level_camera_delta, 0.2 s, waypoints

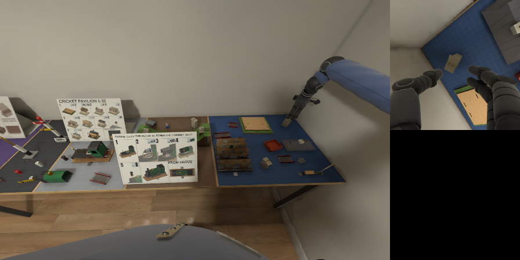R 691 605 720, 14 97 21, -53 25 -81, 55, tips 0 -39 177, 15 39 178, -15 38 178. Base. Camera 750, 0 74 68, 100 1 0

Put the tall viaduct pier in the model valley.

R508499506493515509501t500500500i500500500m500500500 B500500500
